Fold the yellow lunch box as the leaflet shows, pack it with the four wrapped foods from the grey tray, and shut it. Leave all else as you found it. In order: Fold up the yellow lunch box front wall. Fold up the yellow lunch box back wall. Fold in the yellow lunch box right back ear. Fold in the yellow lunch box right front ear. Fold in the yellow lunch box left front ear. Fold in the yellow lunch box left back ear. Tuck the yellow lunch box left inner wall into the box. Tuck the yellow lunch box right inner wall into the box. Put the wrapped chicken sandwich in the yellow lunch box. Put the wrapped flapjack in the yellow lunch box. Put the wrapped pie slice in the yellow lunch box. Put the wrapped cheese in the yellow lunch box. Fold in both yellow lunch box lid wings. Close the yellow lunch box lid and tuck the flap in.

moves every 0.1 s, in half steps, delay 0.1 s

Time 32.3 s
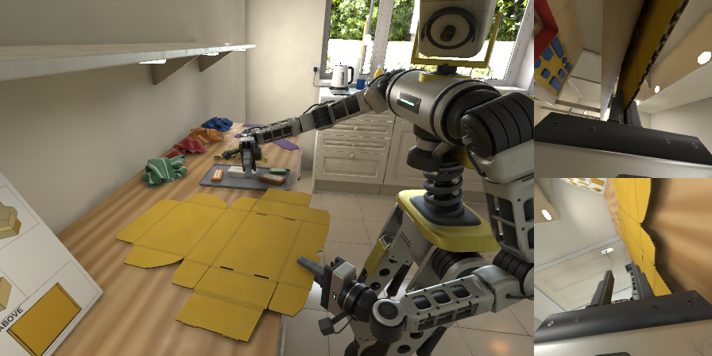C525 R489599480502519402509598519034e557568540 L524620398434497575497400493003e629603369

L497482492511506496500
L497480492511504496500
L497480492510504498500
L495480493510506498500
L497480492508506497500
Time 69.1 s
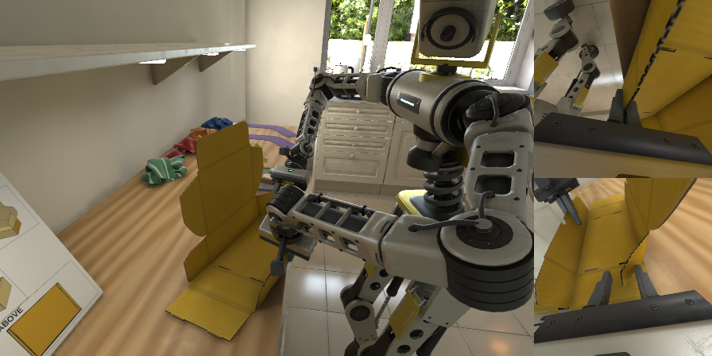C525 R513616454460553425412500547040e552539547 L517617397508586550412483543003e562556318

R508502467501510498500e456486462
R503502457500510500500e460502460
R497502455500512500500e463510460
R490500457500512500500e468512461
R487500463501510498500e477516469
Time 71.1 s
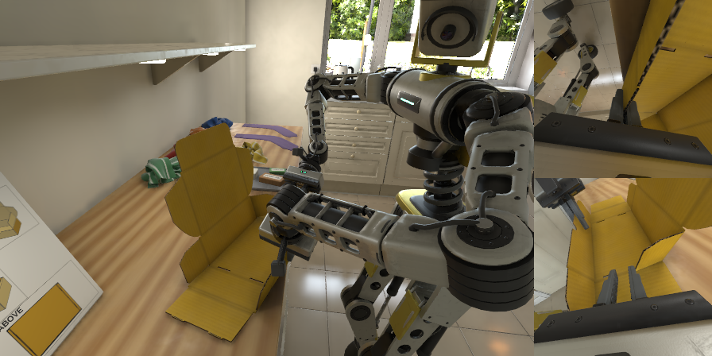C525 R523613450456554428414500552017e556543549 L517617397507586550411482543003e562556318

R557494544e583506551
R560498531498498499497
R562500520e566512528
R559500509
R556502496
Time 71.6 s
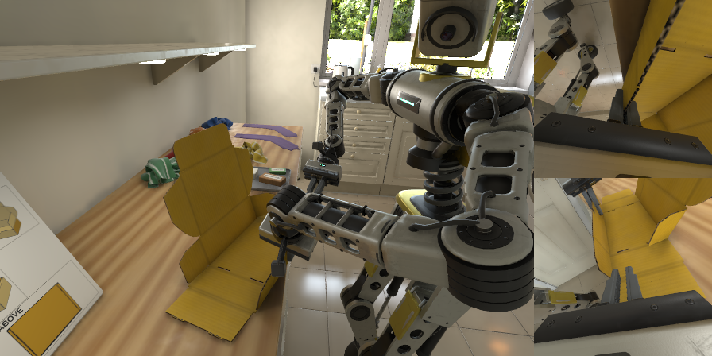C525 R540612458458553427414501551012e574545559 L517617397507586550411482543003e562556318

R553506485500500500496e514522502
R544508477
R535508469500498500500e488536487
R520510459
R505512451500500500494
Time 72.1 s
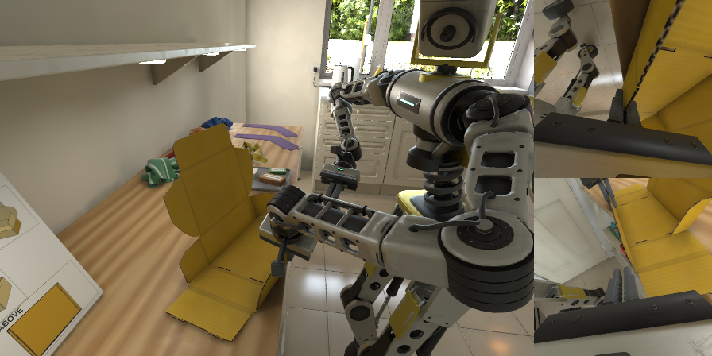C525 R550614451458553427413500550006e573554556 L517617397507586550411482543003e562556318

R488516444500500500500
R476518445
R481512464
hold
hold
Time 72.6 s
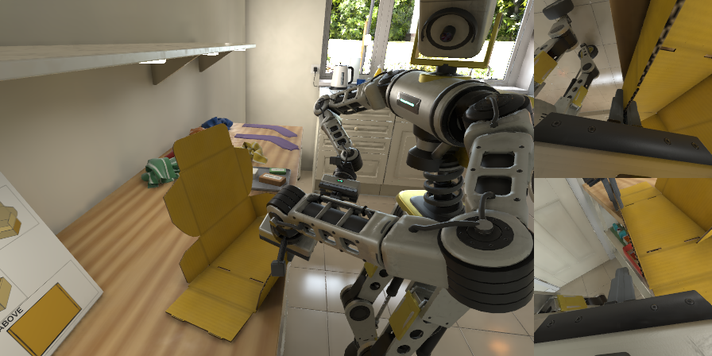C525 R547617440458553427413500550000e561562547 L517617397507586550411482543003e562556318

hold
R481496510500498500500
R463494521500496500500
R459496523500494500500
R463498515500494500500
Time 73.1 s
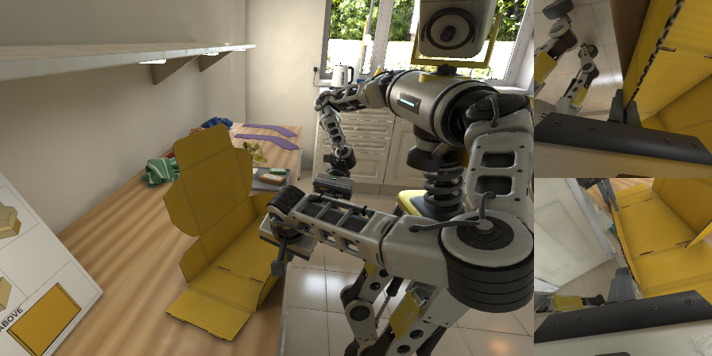C525 R540616444460553425412500547000e562556550 L517617397507586550411482542003e562556318

R461500508500494500500
R458500503500494500500
R454502495500494500500
R456500486500494500500
R460500479502494501500
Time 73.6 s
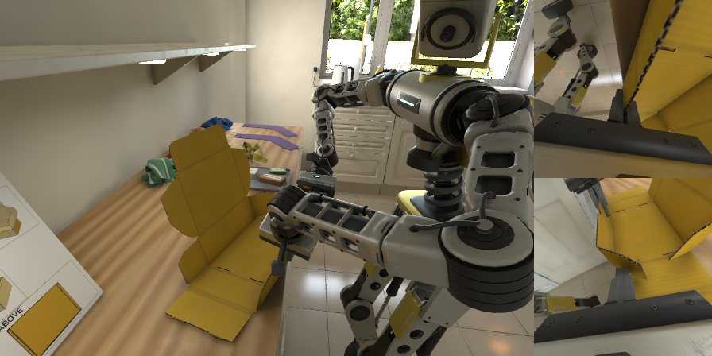C525 R530616443465553423409501542000e557552548 L517617397506586550411482542003e562556318

R464500474502494501500
R472500471500494500500
R479500469500494500500
R487498470500494500500
R489498470500496500500
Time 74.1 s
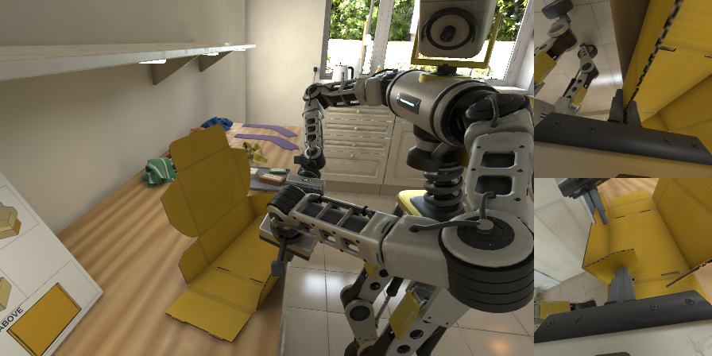C525 R523616435470553421407500536000e548550541 L517617397507586550411482542003e562556318

R495498469500496500500
R498498472500496500500
R500498482
hold
hold
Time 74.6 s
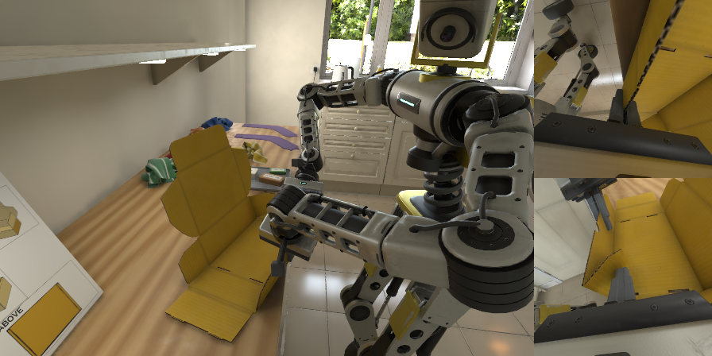C525 R523616430471553420406500534000e543550536 L517617397507586550411482543003e562556318

hold
hold
R502488523500494500500 L503500503
R503476545500490500500 L505500504501496498500
R501468551500486500500 L509500508501492498500
R494466543500484500500 L511498509501490498500
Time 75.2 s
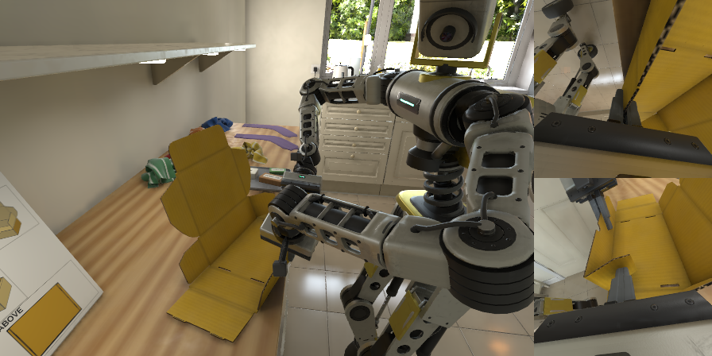C525 R523611438477553419404500528000e547543542 L518617398506586551410482540003e563556317

R487466536500480500500 L512498511501488498500
R483468535500478500500 L512498511500484500500
R481470531500476500500 L515500513500482500500
R478472526501476498514 L517500514498482499500
R474476517508478499509 L517502514500482497500
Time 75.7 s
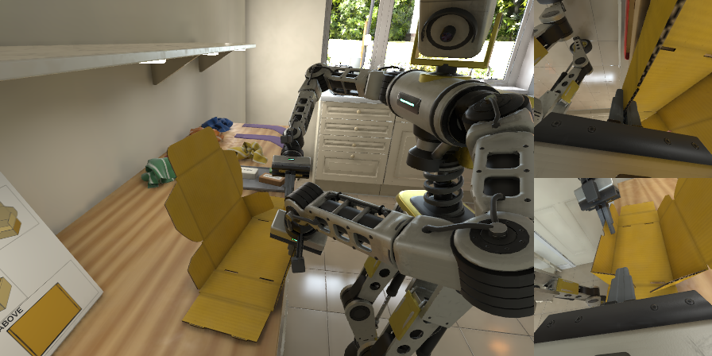C525 R518602447496554416400500506013e550532545 L522616401497586551405482525003e565556316

R474476509517480499515 L514502515500480500500
R473478503524484500500 L517502517500480500500
R472478499528486501508e470436452 L517502517500482500500
R473484495528488501500 L515500516498482499500
R477490490527490502510e474454448 L514500515500484497500
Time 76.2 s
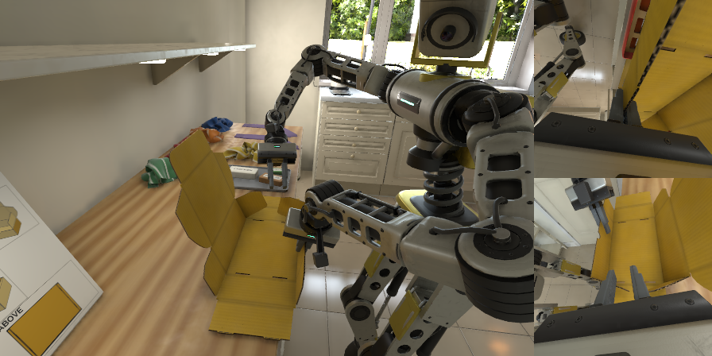C525 R511597447506570429400501492026e542516534 L526617405489586549402482509003e567557316

R481496486527492502500e476460445 L511500512501486498500
R482498481527494502509e476464442 L509500511500488500500
R487502478529496504500e477466438 L508500509500492500500
R490506475527500505509 L506502505500494500500
R493514475526504504500e484472430
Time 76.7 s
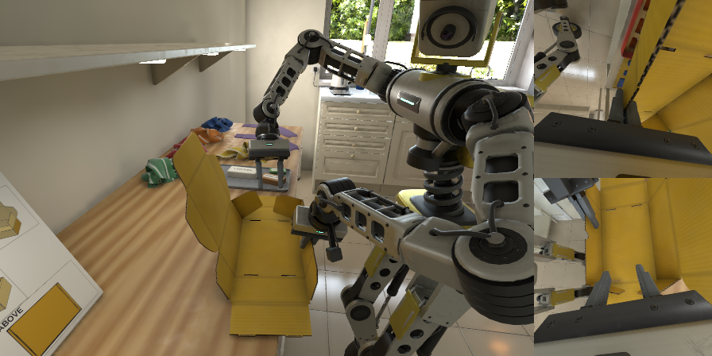C525 R507597442507586450401500488054e536506517 L528617408484586548402482499003e567559316

R493520475526504504510e484480430
R493526478527504502500e484488427
R494530479527506502500e483492425
R499538480527506502500e486502424
R499544483527506502500e486512427
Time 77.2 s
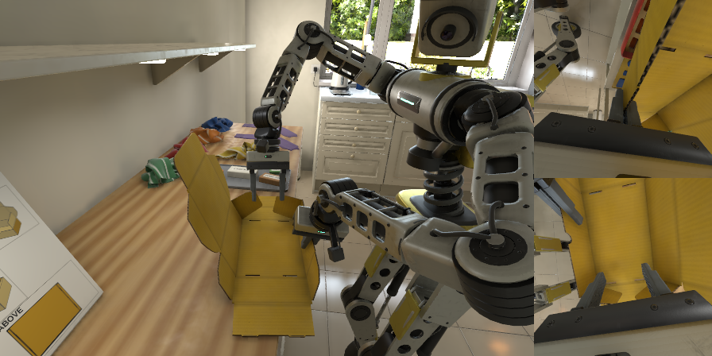C525 R505604436502596473400500493064e532503497 L528617408484586548402482499003e567559316

R501552487527506502500e487526433
R501558490527506502504e484538439
R500568494528506501500e483554446
R497568497526504501497e485560453
R500544500516502500500
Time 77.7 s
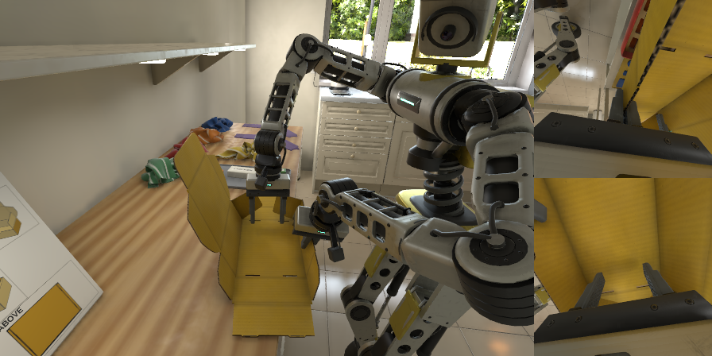C525 R505621434501600498400501498068e527516482 L528617408484586548402482499003e567559316

R500514500
hold
hold
hold
hold
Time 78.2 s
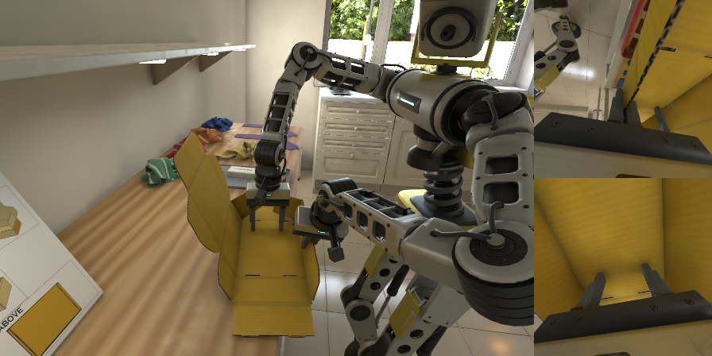C525 R505623434501600500400501498065e527517480 L528617408484586548402482499003e567559316

hold
R500504500
R500510500
R500514500
R500514500
R500516500
hold
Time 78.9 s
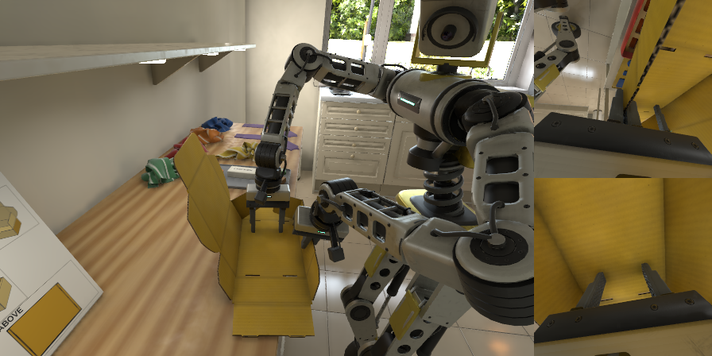C525 R505624434500600500400500498064e527518480 L528617408483586548402482499003e567559316

R500514500
hold
hold
R500512500
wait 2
L503500500500500497531
L505500494503500497532
L508500470509502492500
L503502442516502490500
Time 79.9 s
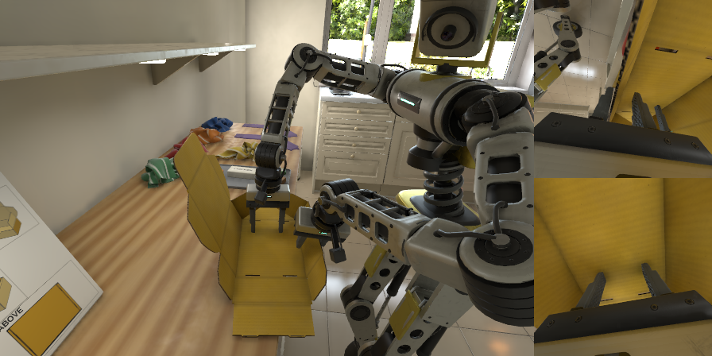C525 R505624434500600500400500498064e527518480 L530617404487584552401486499035e570557314

L501504429520502489500
L501504426523502488500
R502514501 L502504428523502488500
L502502428522502490500
R502514501 L502500428522502490500
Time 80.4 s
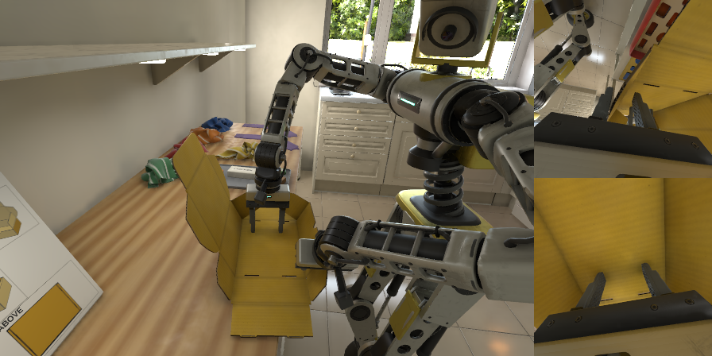C525 R505624434500600500400500499064e527518480 L531617386495574567400495498035e584548307

L502500433520502489500
L500500460514502493500
L499500489
hold
hold
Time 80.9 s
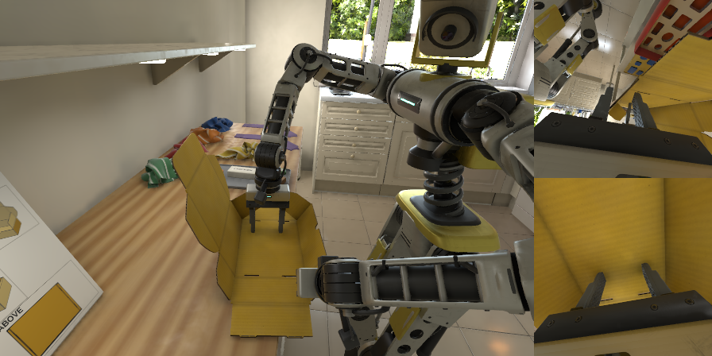C525 R505624434500600500400500499064e527518480 L531617376499567574400500499035e588546306

hold
hold
L497502500
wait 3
L469496499
L443494498
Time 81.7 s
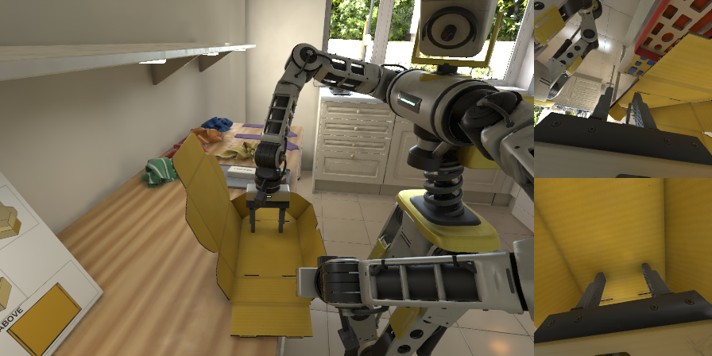C525 R505624434500600500400500499064e527518480 L527617376499567574400500499035e586548306

L440496498500502500500
L451498502
L458498509500502500500
L463500515
L466502524500502500500e466512515
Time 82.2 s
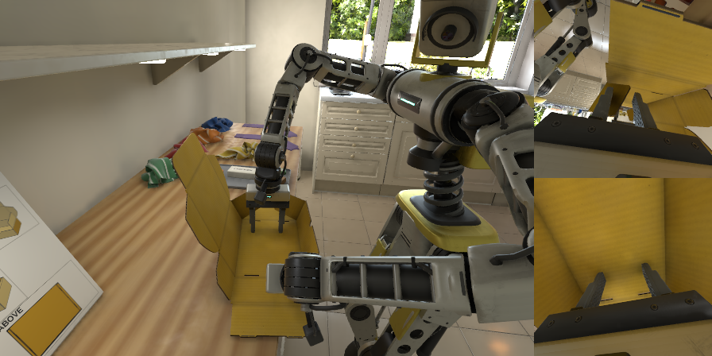C525 R505624434500600500400500499064e527518480 L516616378501567574400500501035e577554310

L469502529500504500500
L474500536
L481498540500502500500
L487496539500502500500
L494496537500502500500
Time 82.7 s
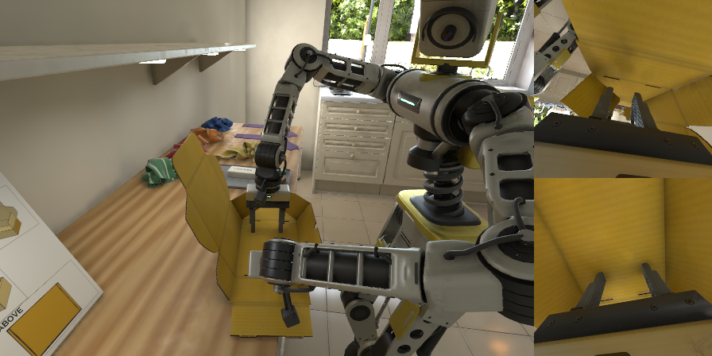C525 R505624434500600500400500499064e527518480 L510616387503567574400500504035e569557314

L501498535
L506500532500502500500
L511502530
L513502527
L508502518
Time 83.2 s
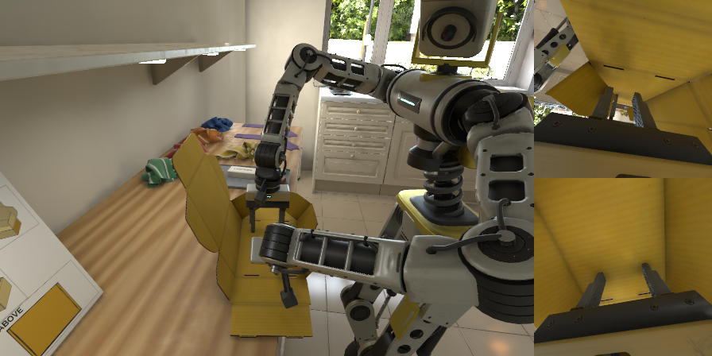C525 R505624434500600500400500499064e527518480 L512615396504567574400500505035e567558316

L502500507
hold
hold
L485494468501498498492
L471488435503494500483
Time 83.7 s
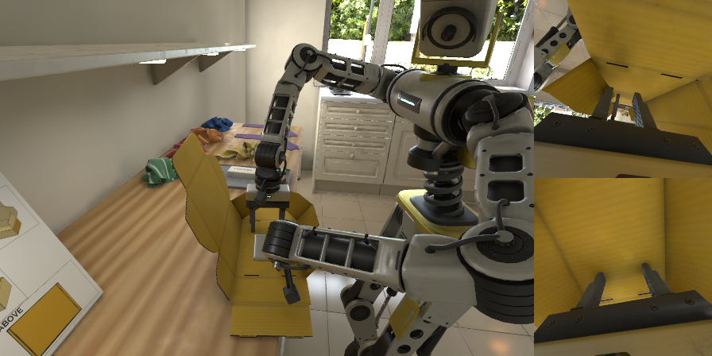C525 R505624434500600500400500499064e527518480 L512615395504567574400500505026e567558316

L463488420503490500500
L463488423503490500500
L465490424
L467496429500496500495e496490499
L463498436
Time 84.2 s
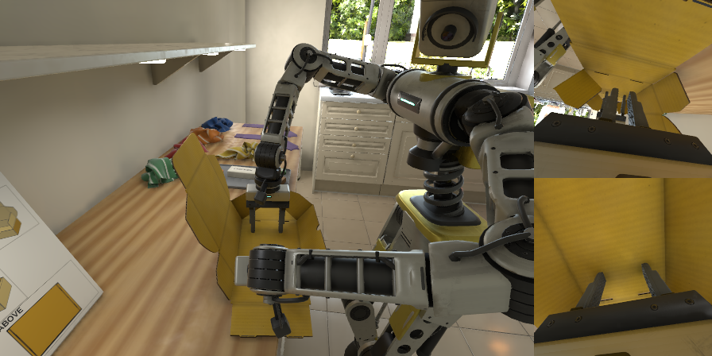C525 R505624434500600500400500499064e527518480 L502611372498566576400500498013e570555313

L459500443500498500500
L452500455500498500500
L446502464500496500496
L445504478
L443508490500498500500
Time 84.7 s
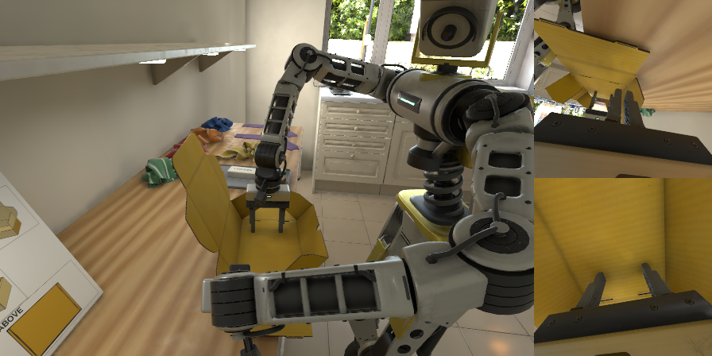C525 R505624434500600500400500499064e527518480 L490612362497565576400500496007e561557319

L444510504500496500500
L450514515
L458516527500496500500
L469518539500498500493
L478522553500498500500
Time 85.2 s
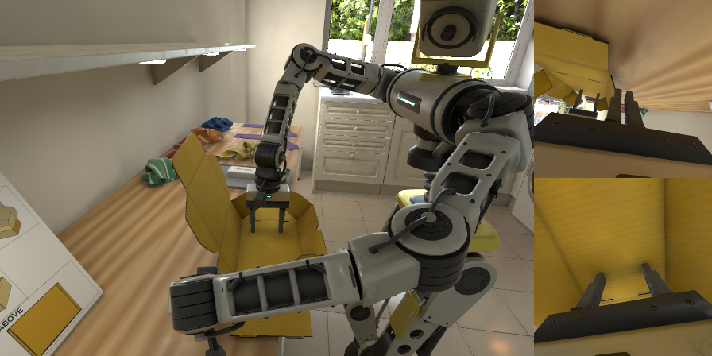C525 R505624434500600500400500499064e527518480 L477615369495564576400500493000e550560330

L486524559500496500500
L494516540
hold
L500502500
hold
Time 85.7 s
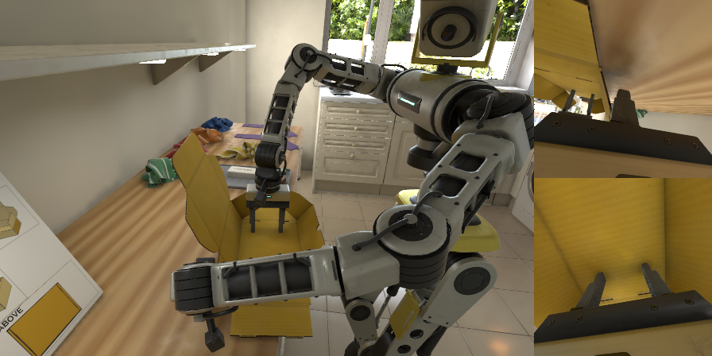C525 R505624434500600500400500499064e527518480 L476618376494564576400500492000e549562332

hold
L527494497500498500500e529490464
L556490496
L565492498500496500500
L556496503500494500500
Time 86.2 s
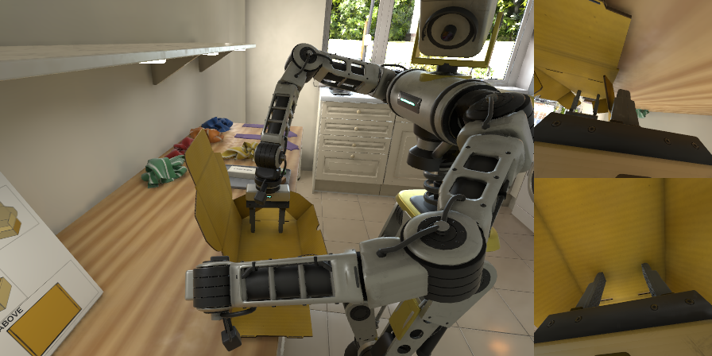C525 R505624434500600500400500499064e527518480 L486616376492565576401500490000e558560323

L545496510501494498500
L535498515501494498500
L528500522501494498500
L525500527500494500500
L521500534500494500500
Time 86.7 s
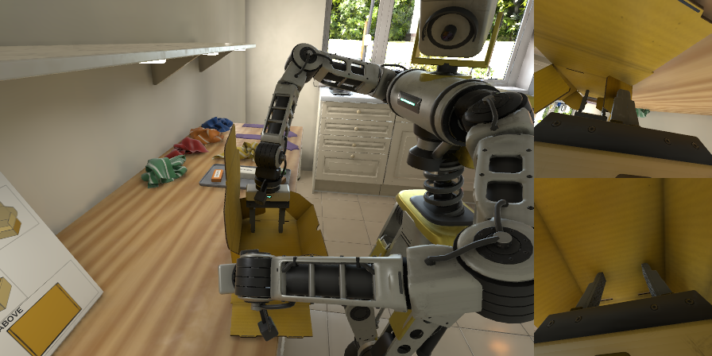C525 R505624434500600500400500499064e527518480 L496616381486565575402500483000e567558316

L517500539501494498500
L508500539501494498500
L503498537500494500500e493494502
L495498536500494500500
L490498533
